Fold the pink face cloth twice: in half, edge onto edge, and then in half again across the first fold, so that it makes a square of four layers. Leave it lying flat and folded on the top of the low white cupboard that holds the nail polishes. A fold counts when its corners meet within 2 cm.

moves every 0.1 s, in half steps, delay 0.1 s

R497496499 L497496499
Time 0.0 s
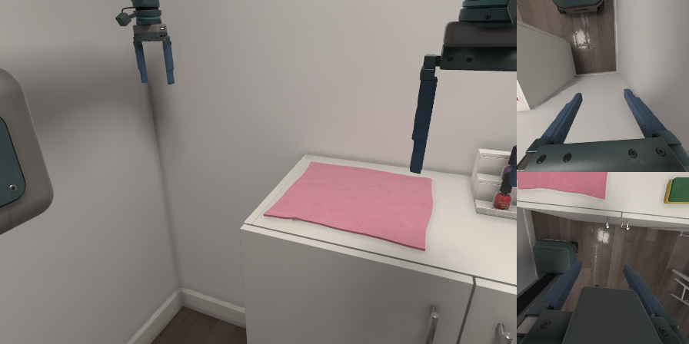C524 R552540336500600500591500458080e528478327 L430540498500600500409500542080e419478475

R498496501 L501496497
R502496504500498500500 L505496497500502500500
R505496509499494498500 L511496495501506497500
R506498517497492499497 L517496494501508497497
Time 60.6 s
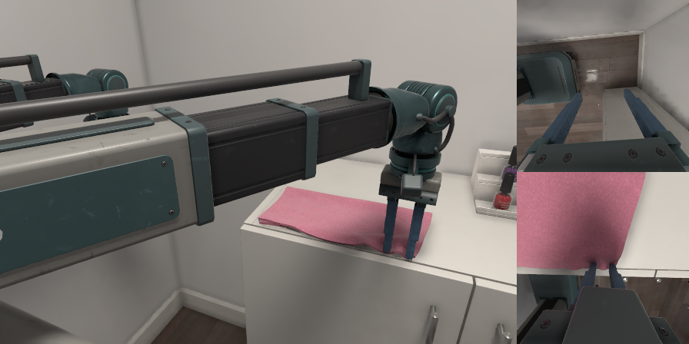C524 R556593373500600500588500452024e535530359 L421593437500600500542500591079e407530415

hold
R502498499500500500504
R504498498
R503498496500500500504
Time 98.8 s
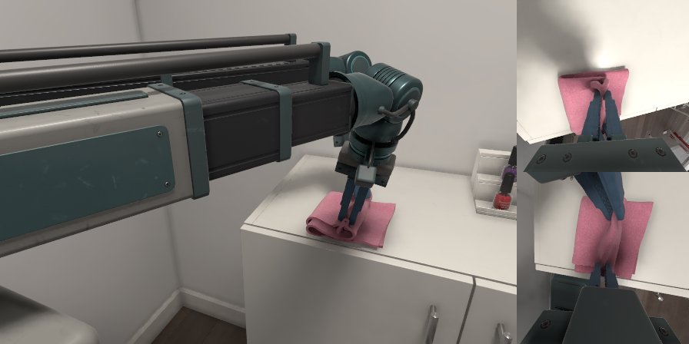C524 R537586388491596526590519460007e522525357 L550585408512596474589478461008e520525412

hold
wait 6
R497488499e500492500 L497488499e501492502
R497472499e500476500 L497472499e501476502
R497456499e502462499 L497456499e501462502
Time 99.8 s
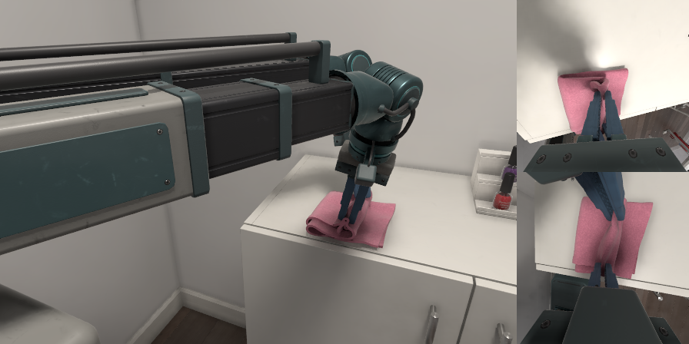C524 R537584388491596525590519460007e522524357 L550584407512596474589478461008e520524412

R497444499e503456496 L497444499e500456504
R497440499e504456494 L498440501e499456507
R498440501500500500500e502456495 L498440501e499456507
R498444501e502458499 L499444498e501458502
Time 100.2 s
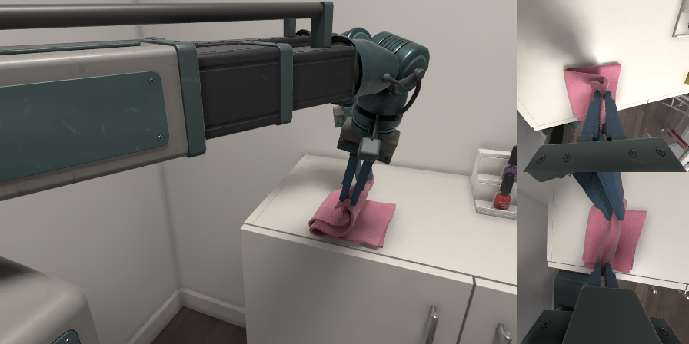C524 R537574388490596527590520461007e522515357 L550574408513596473589477461008e519515413

R497456499e498458505 L499456498e504458495
hold
L497492499
hold
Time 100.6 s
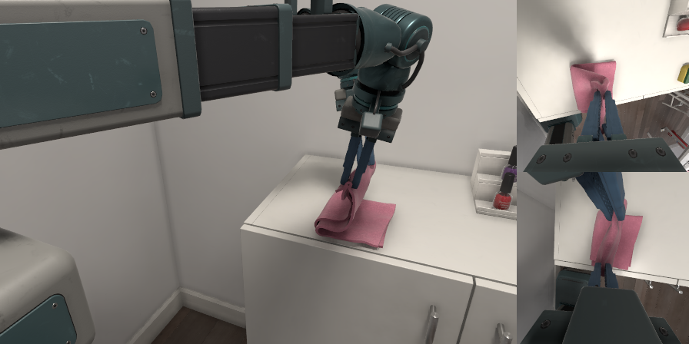C524 R537568388490596526590519461007e522507357 L550568407512596475589478461008e520507412

hold
hold
R496496500 L496494500
R492496502 L492494502
R487496505 L488494504
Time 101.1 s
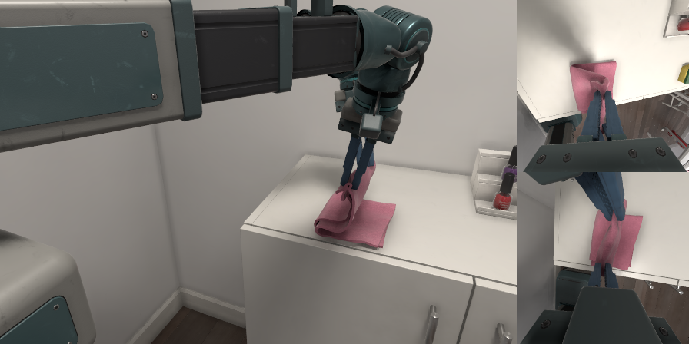C524 R537568388490596526590520460007e522507357 L550568408512596474589478461008e519507412

R482496505 L484496504
R480496506 L482496505
R480496508 L481496507
R478496509 L478496509
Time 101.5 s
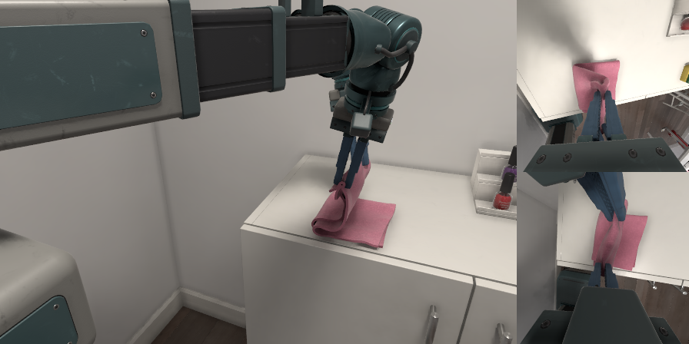C524 R534568389491596526590519460007e519507358 L547568408512596474589478461008e517507413

R476496510 L477496507
R475496508 L479496506
R478496509500500500500 L479496506
R480496508 L480496506
